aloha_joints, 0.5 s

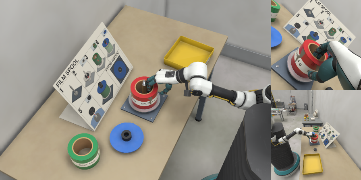R joints -1 9 117 0 -58 10, 488 -282 118, 35 -4 -93, 93 -9 36, 46, tips 15 16 124, 24 77 125, 6 77 126, -10 40 66, -22 39 59. Torso joints 447. Base. Camera 424 576 1251, 11 -60 -80, -99 -14 -3
[-0.021, 0.162, 2.037, 0.003, -1.012, 0.182, 0.48, 0.015, 0.016, 0.124, 0.024, 0.077, 0.125, 0.006, 0.077, 0.126, -0.010, 0.040, 0.066, -0.022, 0.039, 0.059, 0.447, 0.000, 0.000, 0.000]

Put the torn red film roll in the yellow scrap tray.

[-0.044, 0.153, 1.984, -0.008, -0.936, 0.180, 0.48, 0.015, 0.016, 0.124, 0.024, 0.077, 0.125, 0.006, 0.077, 0.125, -0.010, 0.040, 0.066, -0.021, 0.039, 0.059, 0.447, 0.000, 0.000, 0.000]
